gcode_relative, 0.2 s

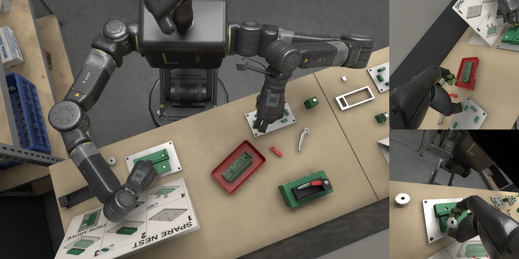R 509 -138 55, 0 0 -100, -93 36 0, 22, tips 15 26 124, 24 62 126, 6 63 126, -10 40 63, -21 39 57. L 330 247 192, 0 0 -100, -100 8 0, 52, tips 15 -13 124, 23 -80 125, 6 -81 125, -10 -41 66, -21 -39 59. Base. Camera 574 45 1009, -23 0 -97, -1 100 0

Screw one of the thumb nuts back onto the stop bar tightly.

T1 G91 G1 X-0.9 Y0.0 Z0.1 A-0.1 B0.1 C-13.6 S6.5
T1 M100 (thumb) -0.2 3.6 -0.2
T1 M100 (index) 0.3 -2.3 -0.2
T1 M100 (middle) 0.3 -0.3 -0.9
T1 M100 (ring) 0.0 0.0 -1.2
T1 M100 (little) 0.0 1.1 -2.3
T2 G91 G1 X0.0 Y0.0 Z0.0 A0.0 B0.0 C0.0 S51.6
